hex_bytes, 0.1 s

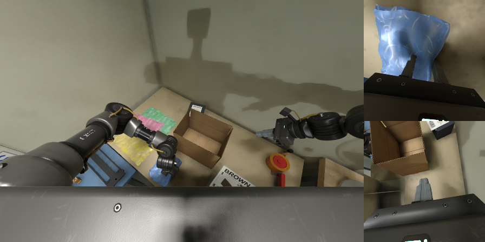R 364 506 267, -50 82 29, 50 0 86, 0. L -71 765 158, 0 100 1, 83 1 -55, 40. Base. Head 0 56. Camera 784, 0 83 56, 100 0 0

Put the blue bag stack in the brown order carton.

800800800800800800FFD8097FF80780F7EA803BA6800800800800800
